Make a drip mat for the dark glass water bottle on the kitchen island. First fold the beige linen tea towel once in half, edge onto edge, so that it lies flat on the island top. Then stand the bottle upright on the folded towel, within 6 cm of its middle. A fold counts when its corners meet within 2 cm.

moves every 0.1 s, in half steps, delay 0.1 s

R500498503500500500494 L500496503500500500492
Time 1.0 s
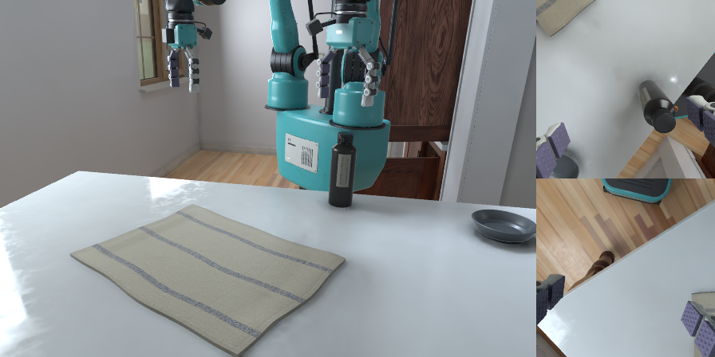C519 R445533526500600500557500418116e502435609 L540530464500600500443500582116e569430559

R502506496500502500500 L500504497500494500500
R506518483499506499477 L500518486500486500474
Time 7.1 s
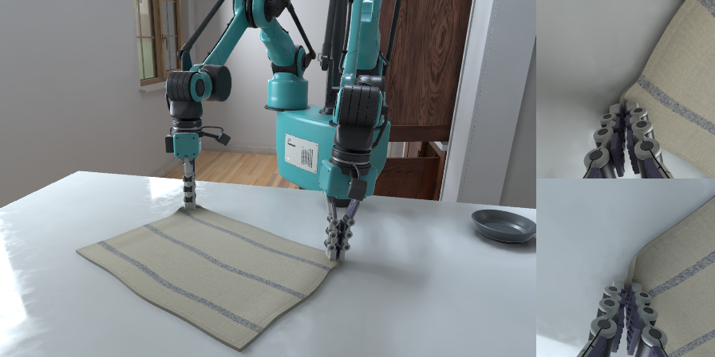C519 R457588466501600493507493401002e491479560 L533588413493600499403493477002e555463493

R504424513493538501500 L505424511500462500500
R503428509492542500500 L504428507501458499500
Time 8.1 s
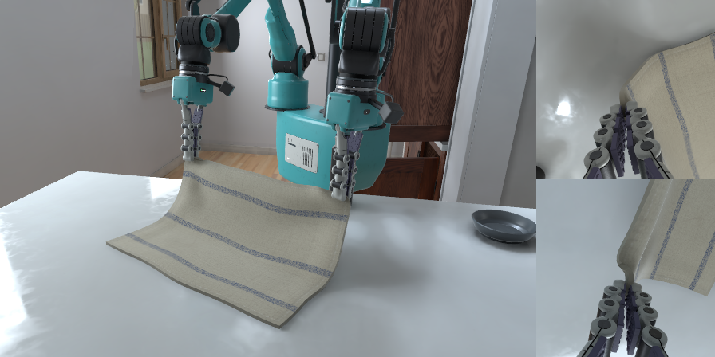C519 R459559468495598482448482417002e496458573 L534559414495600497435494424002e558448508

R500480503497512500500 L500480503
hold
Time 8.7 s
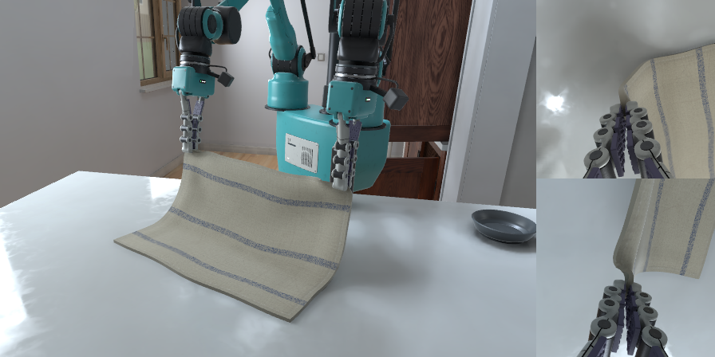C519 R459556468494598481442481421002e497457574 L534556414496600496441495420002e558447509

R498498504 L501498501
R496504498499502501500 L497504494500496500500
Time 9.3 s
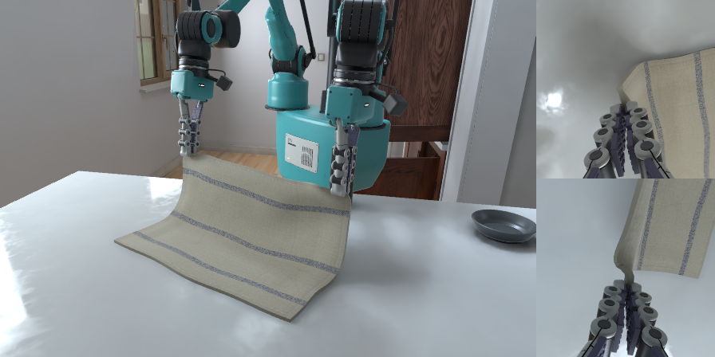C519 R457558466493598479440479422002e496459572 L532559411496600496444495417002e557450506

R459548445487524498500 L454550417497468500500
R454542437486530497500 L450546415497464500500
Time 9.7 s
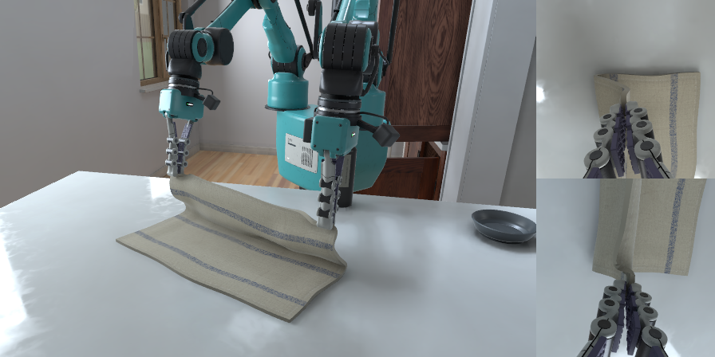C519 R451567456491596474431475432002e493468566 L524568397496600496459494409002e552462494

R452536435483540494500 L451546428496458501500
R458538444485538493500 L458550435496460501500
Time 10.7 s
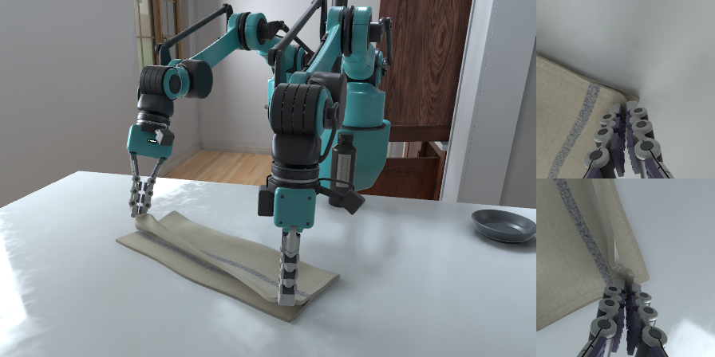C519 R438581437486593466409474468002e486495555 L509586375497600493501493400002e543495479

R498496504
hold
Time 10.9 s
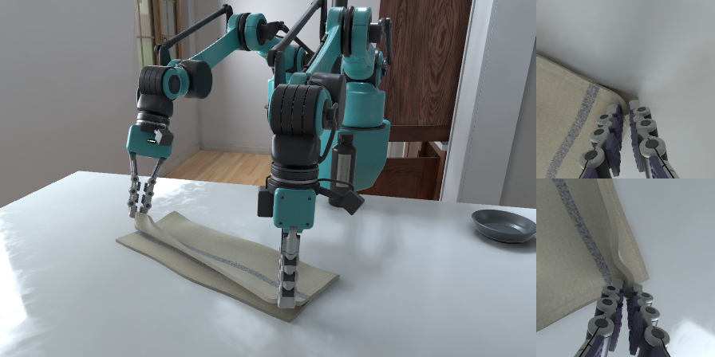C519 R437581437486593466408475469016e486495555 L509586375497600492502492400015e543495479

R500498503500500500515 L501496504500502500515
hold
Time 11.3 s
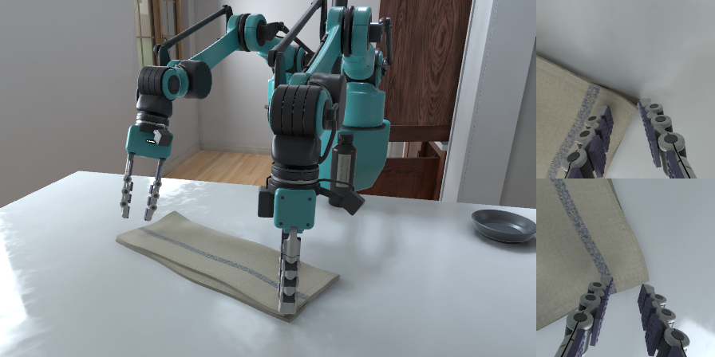C519 R437582437486593466408475469030e486496555 L510586375497600492501492400030e543495479

L500494503
R501490501 L499488501
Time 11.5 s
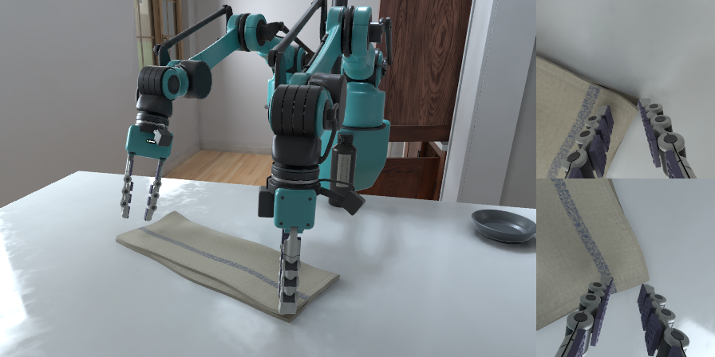C519 R437581437486593466408475469031e486495555 L510586375497600492501492400030e543495479

R500484500 L497478500
R497472497 L497462497
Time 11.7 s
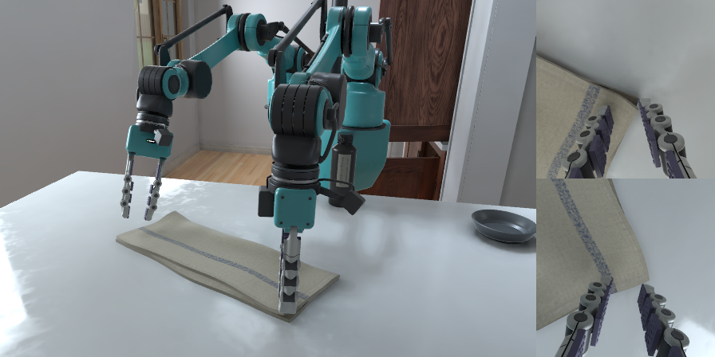C519 R437581437486593466408475469030e486495555 L509586375497600492501492400030e543495479

R496460496 L497448497
R494454497 L496438496
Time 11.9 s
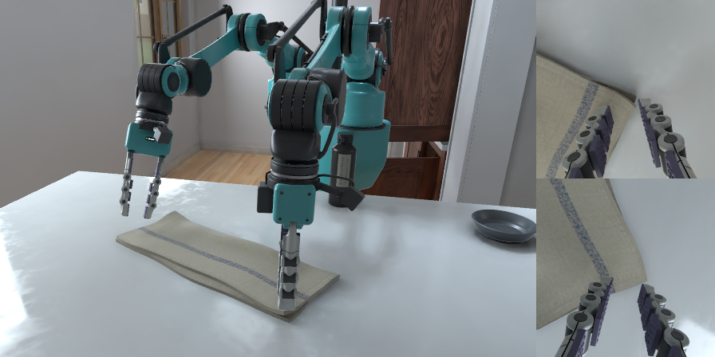C519 R437580436486593466408475469030e486495555 L509583374497600492501492400030e543495479

R494454497499500501500 L494438497
R496462498 L496448498
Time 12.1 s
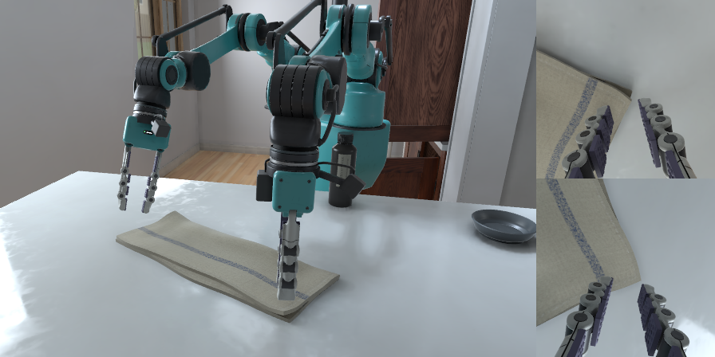C519 R437576435486593466408475469030e486495555 L509578374497600492501492400030e543494480

R497472497 L497462500
R500482500 L500478500
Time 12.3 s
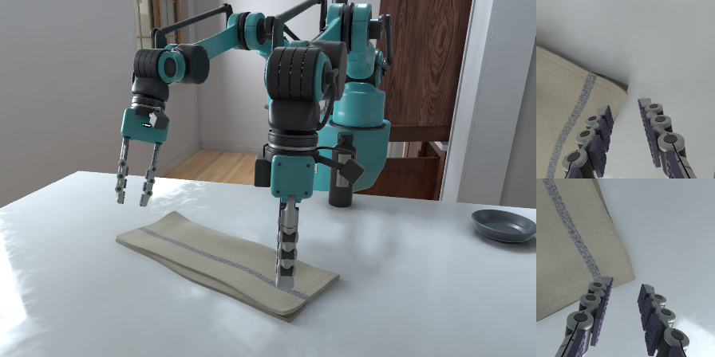C519 R436573435486593466408474469030e486495555 L508574373497600492501492400030e543493480

hold
hold
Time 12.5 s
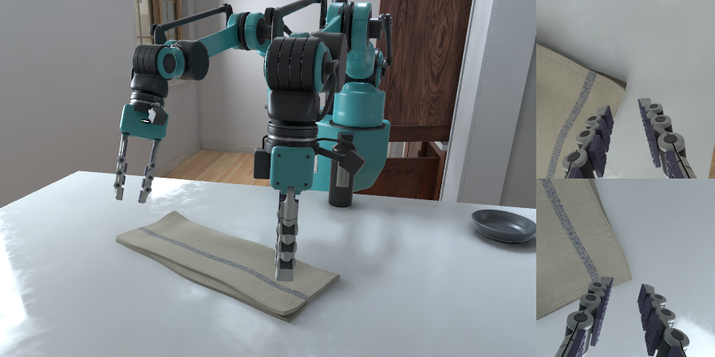C519 R436571435485593466408474469030e486495555 L508571373497600492501492400030e543493480

hold
hold
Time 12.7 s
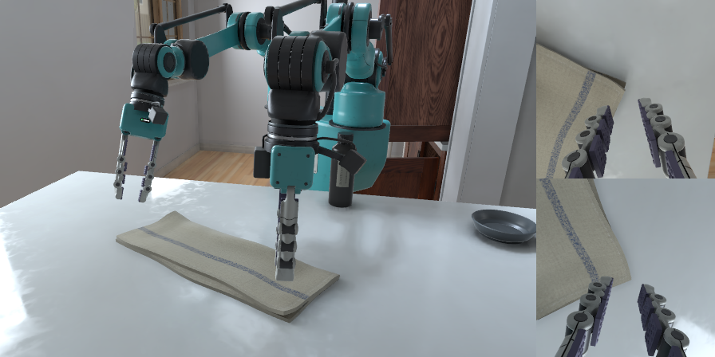C519 R436571435485593466408474469030e486494555 L508571373497600492501492400030e543493480

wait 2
R500496506
hold
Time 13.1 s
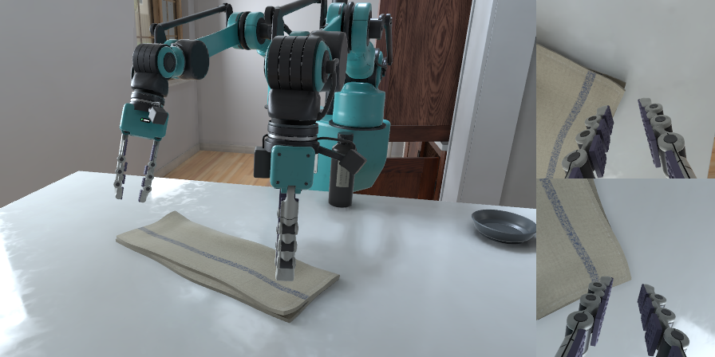C519 R436571435485593465408474469030e486494555 L508571373497600492501492400030e543493480

hold
R501496504
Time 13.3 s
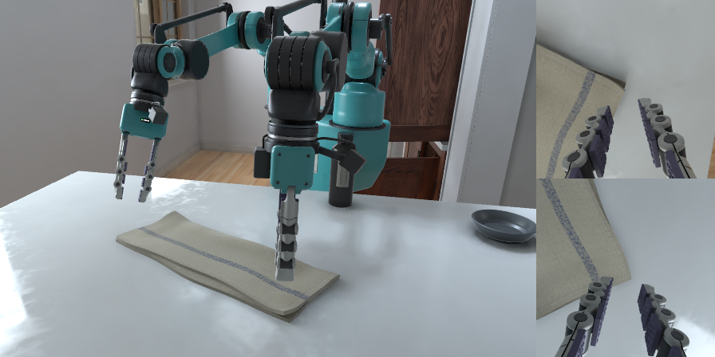C519 R436571435485593465408474469030e486494555 L508571373497600492501492400030e543493480

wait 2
R500494506 L505484517500500500503
R500490508 L510472534500500500513
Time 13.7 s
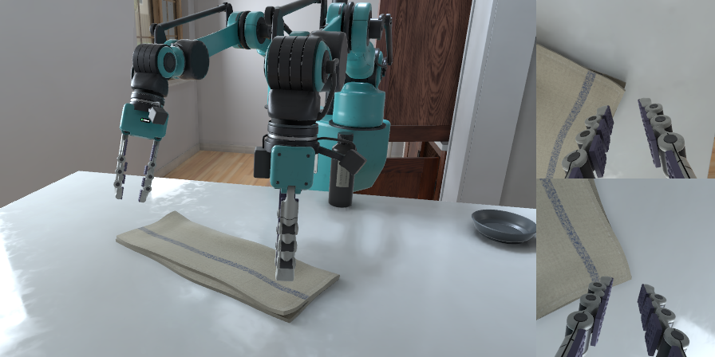C519 R436571435485593465408474469030e486494555 L508571373497600492501492400030e543492480

R500482514 L520450561
R501476518 L527434587501500499521
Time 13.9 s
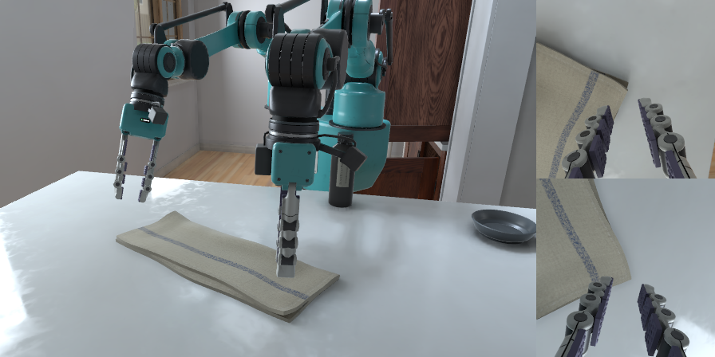C519 R436570435485593466408474469030e486492556 L509569376497600492501492400040e544483483

R501472521 L535422610504500499500
R501472521 L541422621504500499511
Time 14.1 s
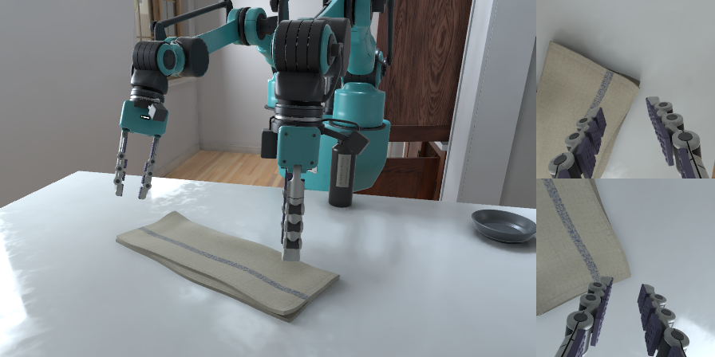C519 R436569436485593466408474469030e486491556 L511565381497600492501492400054e545477486

R499472520 L542428628504500499500
R499472520 L543434630504500499510
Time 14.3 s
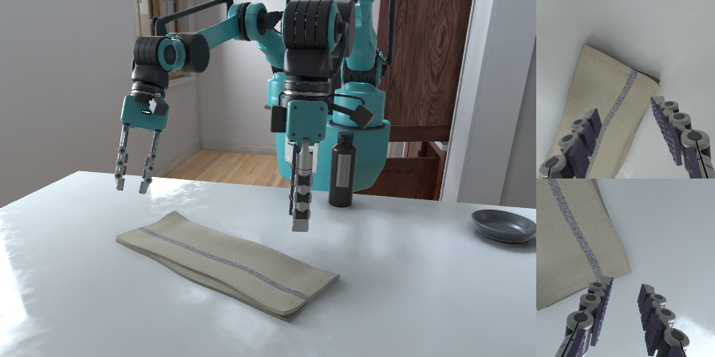C519 R436566438485593465408474469030e486486558 L515557394498600493501493400065e549459498

R498472521 L543440633
R499472523 L545444637504500499511
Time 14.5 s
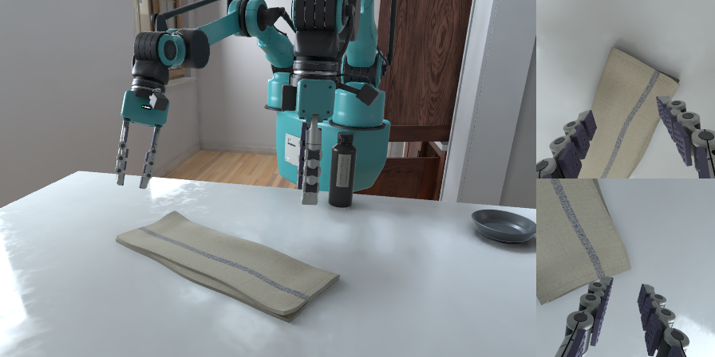C519 R436565439485593465408474469030e486485558 L518553402498600493501493400074e550454502

R499472523 L544450640506500497500
R499472523 L546456641506500497509
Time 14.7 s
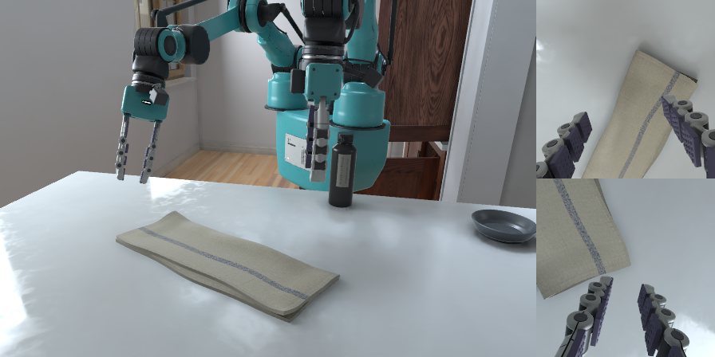C519 R435562441485593465408474469030e487481560 L523547417498600494501494400086e555443517

R498474524 L546462641
R498474524 L546466641504500499506
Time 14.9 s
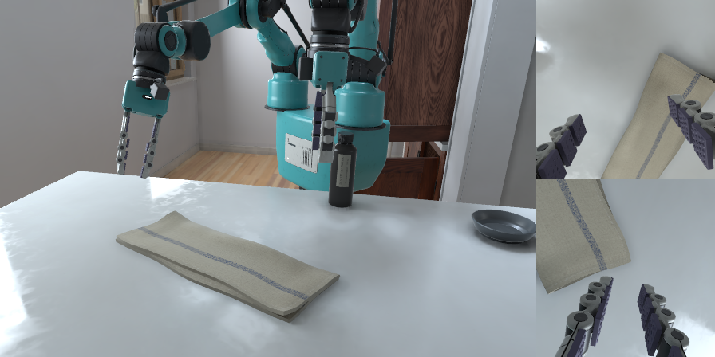C519 R435560443485593465408474469030e487479561 L526544426499600495501495400094e557440522

R498474524 L547472643506500500500
R498472524 L547476643
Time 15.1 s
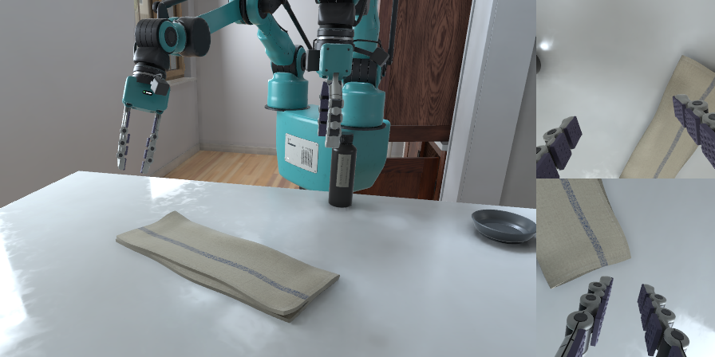C519 R435558445485593465408474469030e487476563 L531541441499600496501496400100e562433538

R498472524 L549482644506500497500
R498472521 L547486643
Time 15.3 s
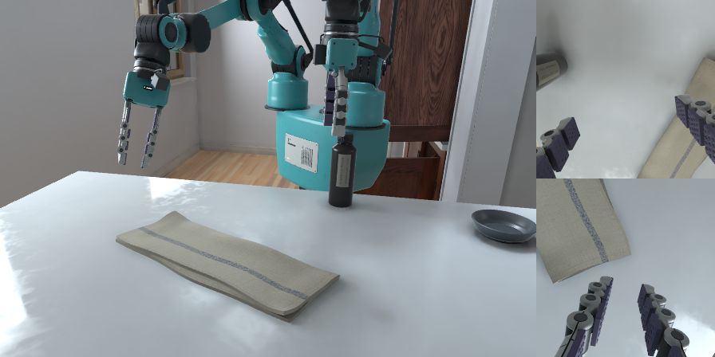C519 R435557446485593465408474469030e487474564 L534540450499600497501497400100e564432543

R498474521 L544494640506500497500
R499476520 L540500630
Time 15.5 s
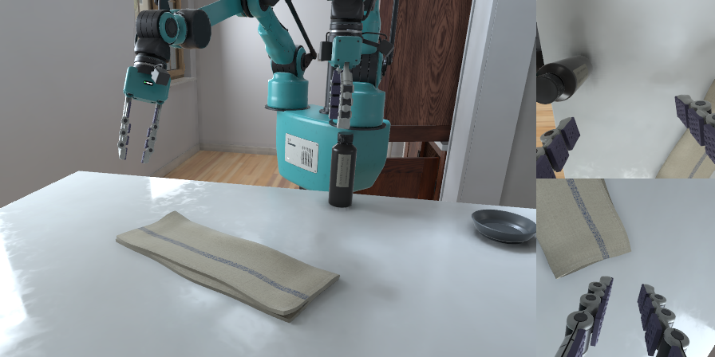C519 R435554448485593465408474469030e487472565 L539539462499600498501498400100e567430554

R500480517 L533502604
R500484511 L524502574
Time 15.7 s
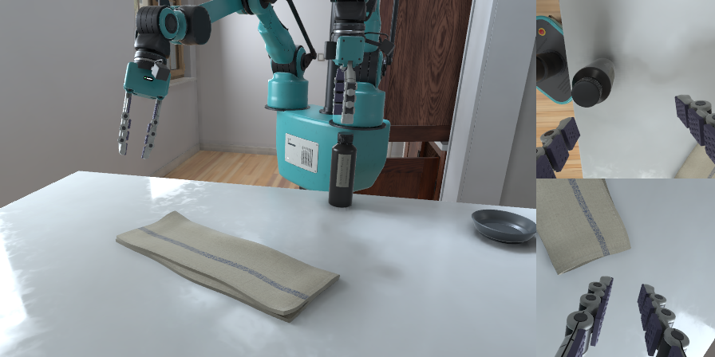C519 R435553449485593465408474469030e488470566 L542539474500600499501499400100e571430565

L513500540
R500494503
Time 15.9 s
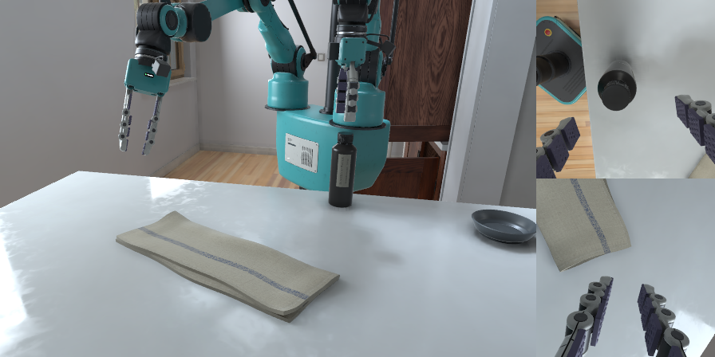C519 R435551451485593465408474469030e488469567 L545539481500600499501499400100e573431572

hold
L501496504
